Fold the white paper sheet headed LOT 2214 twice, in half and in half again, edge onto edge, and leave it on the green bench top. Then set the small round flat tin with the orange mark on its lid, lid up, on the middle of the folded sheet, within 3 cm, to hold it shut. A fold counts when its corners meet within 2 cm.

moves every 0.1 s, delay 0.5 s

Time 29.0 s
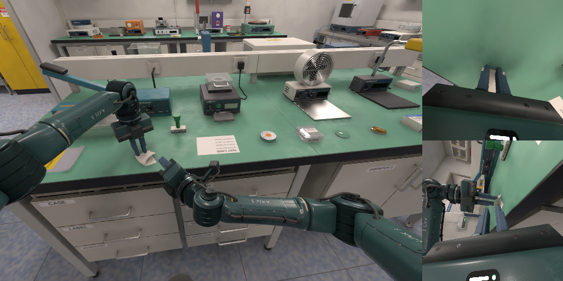C537 R466592351440519578551584518014e574583305 L438604372500600500578500562014e419552300 E492537

hold
R499501501500500500500
hold
R502502502500500499540
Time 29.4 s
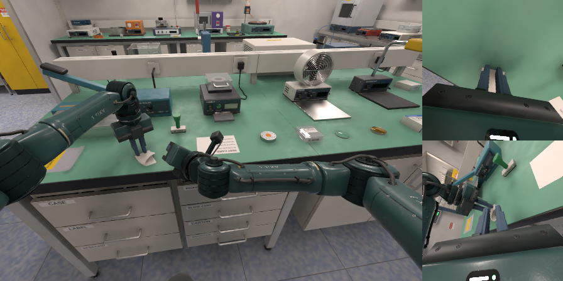C537 R472585355447534578574564523014e576568313 L438604372500600500578500562014e419552300 E492537

R514500507499500493540
R529499513497501487540
R545498520496502480540
R557498524496502476540
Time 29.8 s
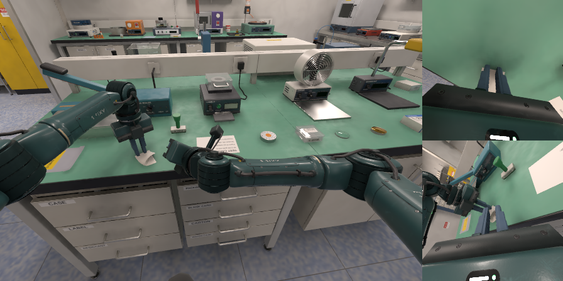C537 R472585355448534578574563523014e576567313 L438604372500600500578500562014e419552300 E492537

R562499525496502477540
R563502525496502480500
R562505525497501484500
R561507525498501488500
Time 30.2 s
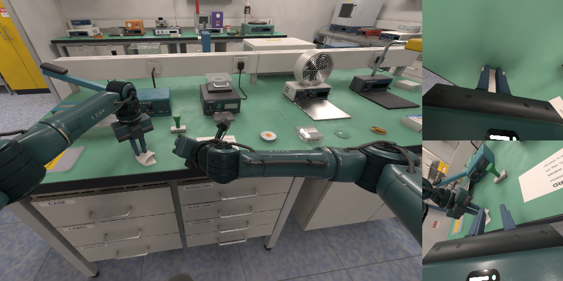C537 R484584360456546577585548520042e584559313 L438604372500600500578500562014e419552300 E492537

R562507526499501490500
R563507526499501491500
R563508525498501491500
R559507524498501491500e518492483
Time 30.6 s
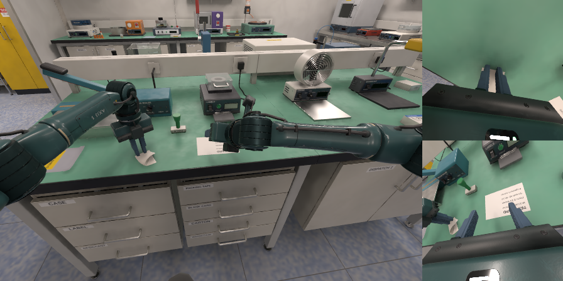C537 R512584370474560576596521516078e598548307 L438604372500600500578500562014e419552300 E492537

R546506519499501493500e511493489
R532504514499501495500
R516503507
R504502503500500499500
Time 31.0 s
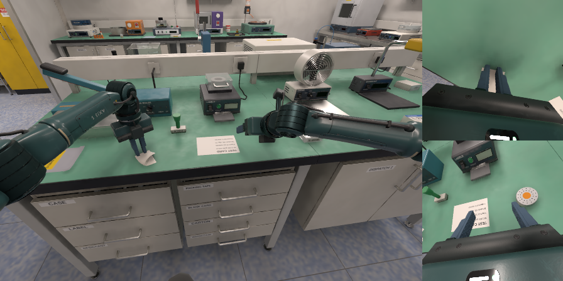C537 R540587381484565574599508515082e610545298 L438604372500600500578500562014e419552300 E492537

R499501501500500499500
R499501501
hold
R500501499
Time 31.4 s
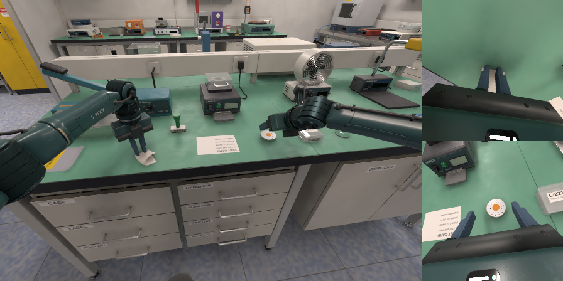C537 R555588387489567574599501514082e614542294 L438604372500600500578500562014e419551300 E492537

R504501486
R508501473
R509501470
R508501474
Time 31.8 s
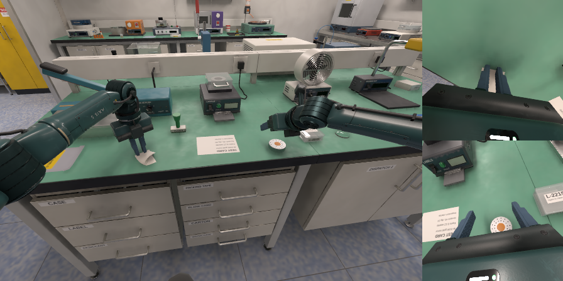C537 R555588387490567574599500514082e614542294 L438604372500600500578500562014e419551300 E492537

R504502485
hold
R499501501
hold
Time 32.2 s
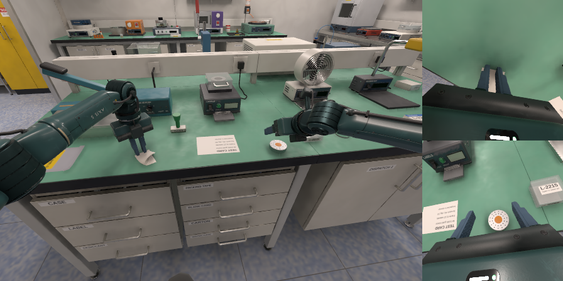C537 R558588377490567574599500514082e619543287 L438604372500600500578500562014e419551300 E492537

hold
hold
hold
R499501502
hold
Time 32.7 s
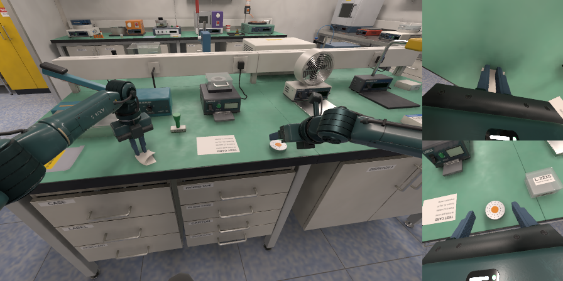C537 R559588373490567574599500514082e621543284 L438604372500600500578500562014e419551300 E492537

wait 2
R499507504
R499512507
R498517510
R498521512
R497524511
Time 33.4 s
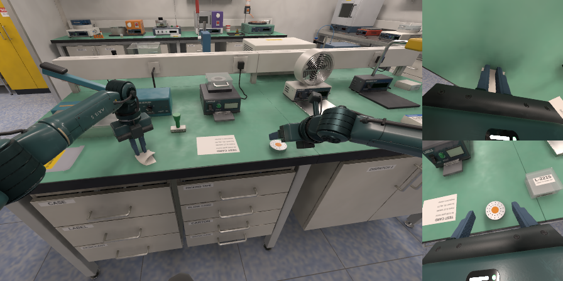C537 R559588373490567574599500514082e621543284 L438604372500600500578500562014e419551300 E492537

R498523510
R498518507
R499513504
R499507503
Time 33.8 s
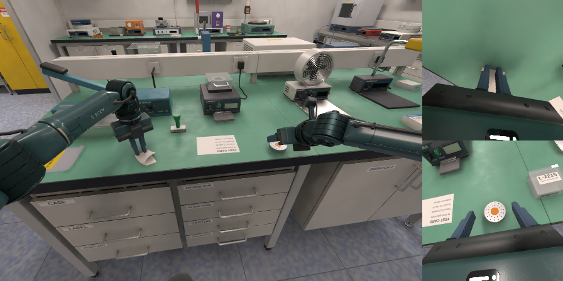C537 R558595377490567574599500514082e619545287 L438604372500600500578500562014e419551300 E492537

hold
hold
hold
R500501501500500500472
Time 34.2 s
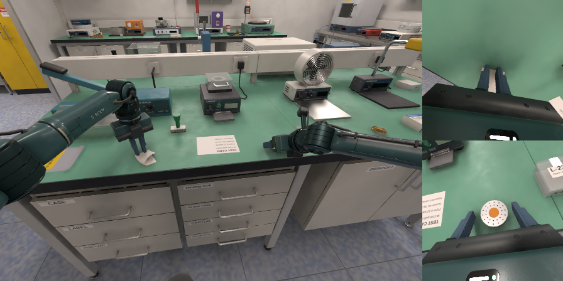C537 R558603380490567574599500514082e617548290 L438604372500600500578500562014e419551300 E492537

hold
hold
hold
hold
hold
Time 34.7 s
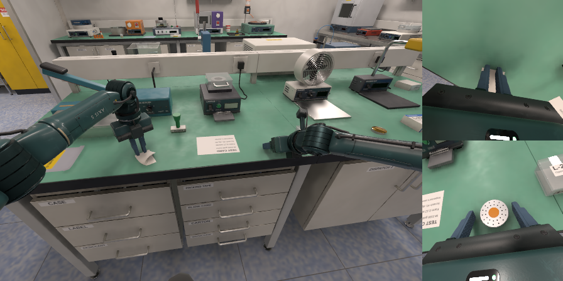C537 R558603380490567574599500514076e617548290 L438604372500600500578500562014e419551300 E492537

R499499501500500500493
R495486501500500500504
R488471500
R469468496499496500500
R450474492499493500500e485489519
R438485491500490500500
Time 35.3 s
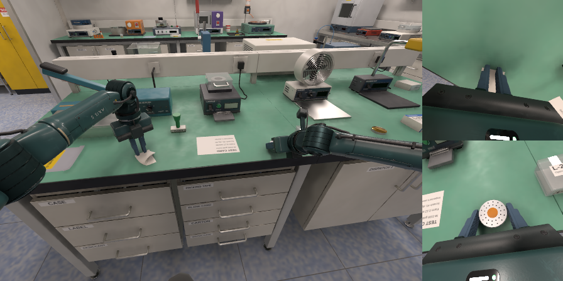C537 R558603380490567574599500514059e617548290 L438604372500600500578500562014e419551300 E492537

R433496490500489500500
R432502489500489500500
R431502488500488500500
R432501489500488500500
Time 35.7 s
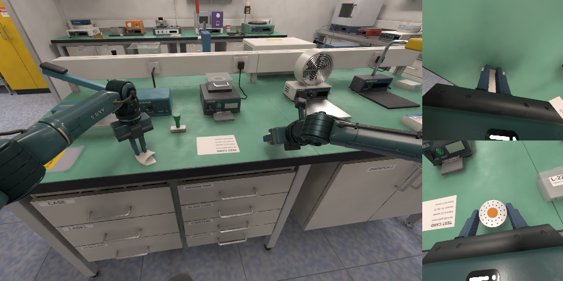C537 R548592378487567573598500518059e614544294 L438604372500600500578500562014e419551300 E492537

R433501489500489500500
R432501489500489500500e455500522
R432501489500488500500e453498519
R432501488500488500500
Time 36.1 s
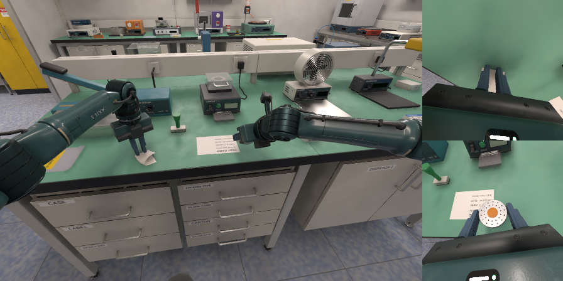C537 R516590372473567569593500536059e600545307 L438604372500600500578500562014e419551300 E492537

R432502489500489500500
R431503492500493501500
R434505496500496501500
R448505498
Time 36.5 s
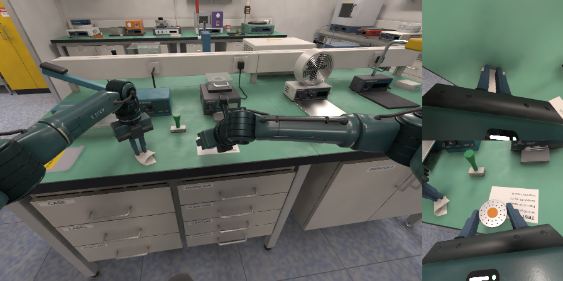C537 R490590368464567565587499549059e580545316 L438604372500600500578500562014e419552300 E492537

R465504500
R482502501 L499510501
hold
hold
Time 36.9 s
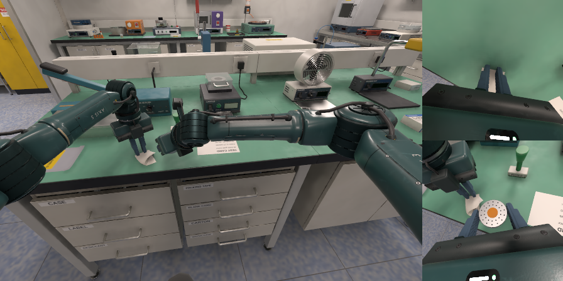C537 R459591363455567559580500561059e555546320 L438604372500600500578500562014e419551300 E492537

hold
hold
hold
hold
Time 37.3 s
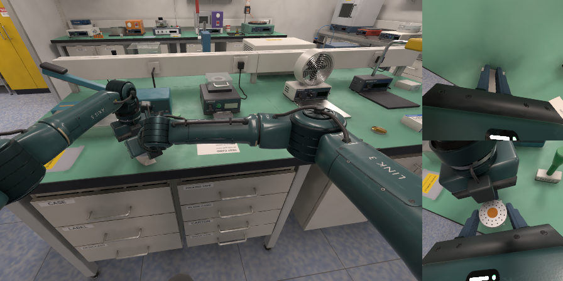C537 R446592362454567559579500561059e546547320 L438604372500600500578500562014e419551300 E492537

R501502502
hold
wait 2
R499505503
R499509505
